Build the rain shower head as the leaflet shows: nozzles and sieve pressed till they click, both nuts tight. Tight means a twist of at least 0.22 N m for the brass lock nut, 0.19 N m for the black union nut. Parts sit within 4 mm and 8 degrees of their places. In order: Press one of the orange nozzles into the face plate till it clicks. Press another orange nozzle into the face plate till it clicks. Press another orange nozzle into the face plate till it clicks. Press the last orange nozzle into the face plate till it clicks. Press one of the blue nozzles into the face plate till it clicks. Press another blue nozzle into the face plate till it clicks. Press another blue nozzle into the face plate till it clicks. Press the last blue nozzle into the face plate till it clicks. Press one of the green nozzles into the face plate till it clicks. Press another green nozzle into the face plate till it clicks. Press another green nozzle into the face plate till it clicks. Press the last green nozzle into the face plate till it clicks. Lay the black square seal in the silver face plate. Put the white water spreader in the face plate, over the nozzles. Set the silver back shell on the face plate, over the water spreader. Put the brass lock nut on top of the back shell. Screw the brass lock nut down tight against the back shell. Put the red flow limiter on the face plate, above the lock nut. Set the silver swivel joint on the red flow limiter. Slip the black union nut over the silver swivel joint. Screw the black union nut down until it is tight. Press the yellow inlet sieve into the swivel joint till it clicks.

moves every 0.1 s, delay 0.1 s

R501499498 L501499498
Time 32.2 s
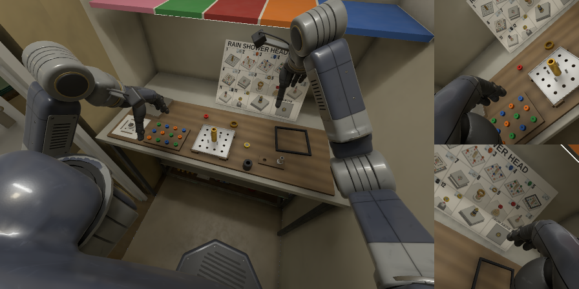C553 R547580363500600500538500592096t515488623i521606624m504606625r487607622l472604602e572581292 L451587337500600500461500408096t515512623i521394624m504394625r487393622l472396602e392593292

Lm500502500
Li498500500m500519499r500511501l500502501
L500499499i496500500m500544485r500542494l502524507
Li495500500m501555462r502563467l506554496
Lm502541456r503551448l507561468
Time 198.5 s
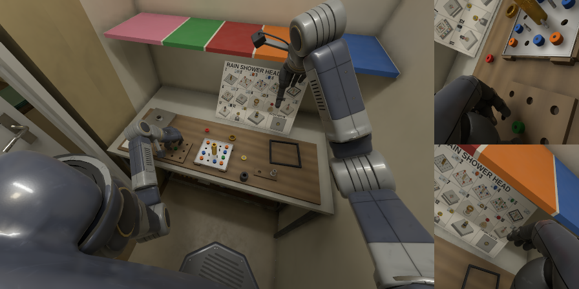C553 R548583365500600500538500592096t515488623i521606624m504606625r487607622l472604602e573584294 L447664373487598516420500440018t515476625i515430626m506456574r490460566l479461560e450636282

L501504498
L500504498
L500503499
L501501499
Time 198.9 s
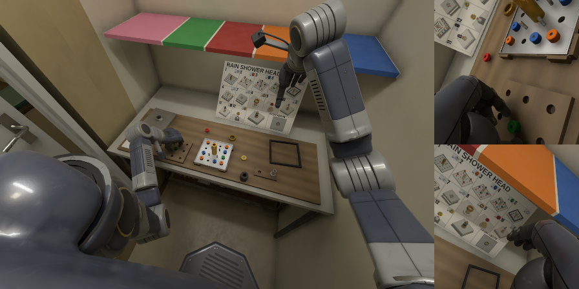C553 R548583365500600500538500592096t515488623i521606624m504606625r487607622l472604602e573584294 L447666373487598516420500440018t515476625i515430626m506456574r490460566l479461560e450636281

L501500499
L500501499
L500499499
Lt501500499
Lt500500499
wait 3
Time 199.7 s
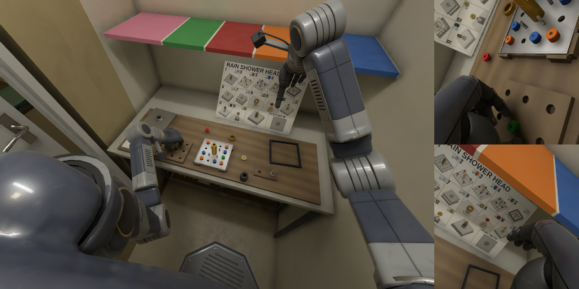C553 R548583365500600500538500592096t515488623i521606624m504606625r487607622l472604602e573584294 L447666373487598516420500440018t515476624i515430626m506456574r490460566l479461560e450636281

Li499502499
Lt500496501i500506500
Li500505500
Lt500496500i500505500
Lt500494500i500506500
Lt500494500i500505500
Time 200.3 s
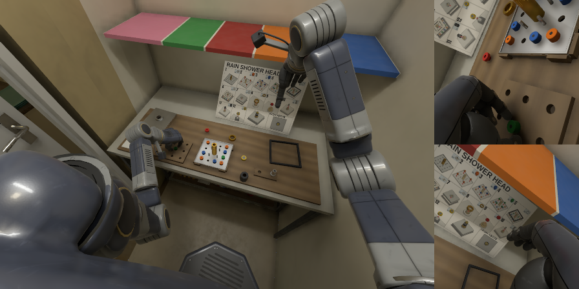C553 R548583365500600500538500592096t515488623i521606624m504606625r487607622l472604602e573584294 L447666373487598516420500440011t515472625i515436625m506456574r490460566l479461560e450636281

Li501505500
Lt500495500i501506500
L500499499t500497499i500504499
Lt501493497i501508497m500500498r500500499l500499498
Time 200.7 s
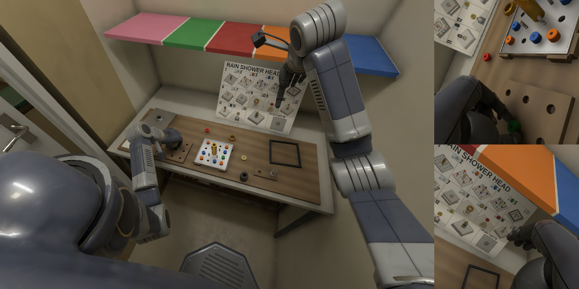C553 R548583365500600500538500592096t515488623i521606624m504606625r487607622l472604602e573584294 L447666373487598517420500440005t515468625i516439626m506456574r490460566l479461560e450636281

Lt501489496i502511496m500500497r500500497l500500497
Li502510497m500500497l501500497
Lt501489497m500500497r500500497l501500497
Lm500500497r500500497
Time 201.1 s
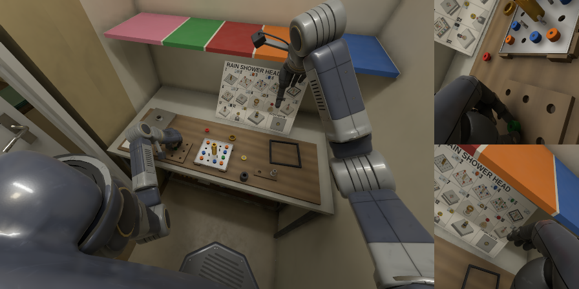C553 R548583365500600500538500592096t515488623i521606624m504606625r487607622l472604602e573584294 L447666373487598516420500440004t515468624i516441626m506456571r490460563l479461557e450636281

L501499499m500500497l500500498
Lm500500497r500500497l500500498
hold
Lm500500497r500499497l500499498
hold
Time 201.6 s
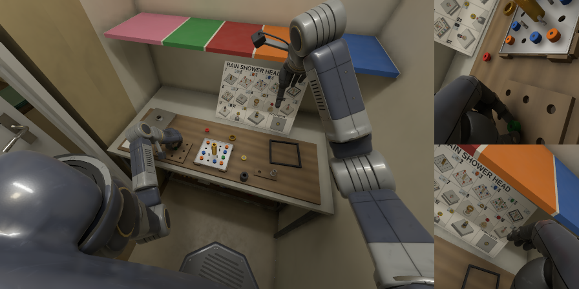C553 R548583365500600500538500592096t515488623i521606624m504606625r487607622l472604602e573584294 L447666373487598516420500440004t515467624i516441626m506456567r491460559l479461554e450636281

Lm500500497l500499498
L500498499m500500497r499499499l500499499
L501496499
L501493499
L501492499t502489497m500499499r500499499l500499499
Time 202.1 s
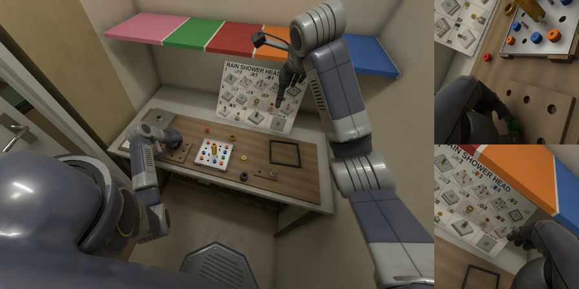C553 R548583365500600500538500592096t515488623i521606624m504606625r487607622l472604602e573584294 L447666373487598516420500440004t515467624i516441626m507456563r490459557l479459552e450636281

L501488498
L503483497
L513485492
L526491487
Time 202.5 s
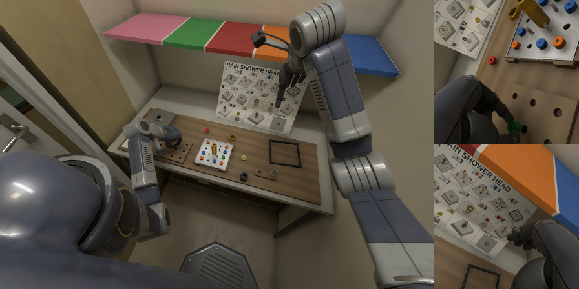C553 R548583365500600500538500592096t515488623i521606624m504606625r487607622l472604602e573584294 L447661373487598517420500440004t515467624i516440626m507455562r490458556l478458551e450636282

L534496485
L536497485
L535497485
L534497485
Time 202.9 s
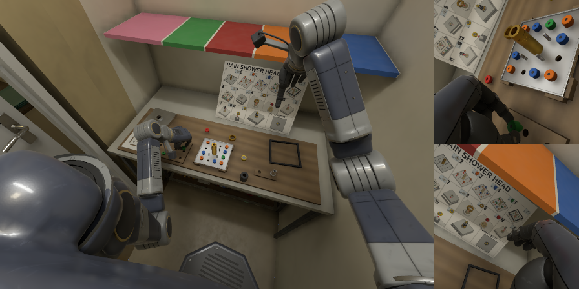C553 R548583365500600500538500592096t515488623i521606624m504606625r487607622l472604602e573584294 L461658367487598517420500440004t516467624i516440626m507455562r490458556l478458551e453637276

L534499485
L535501484
L534501483
L532500483
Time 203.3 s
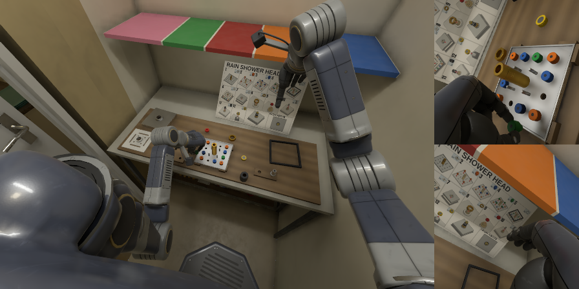C553 R548583365500600500538500592096t515488623i521606624m504606625r487607622l472604602e573584294 L476658361487598517420500440004t516467624i516440626m507455562r490458556l478458551e454637269

L524505488501499499500
L513512493
L504512496500500500500
hold
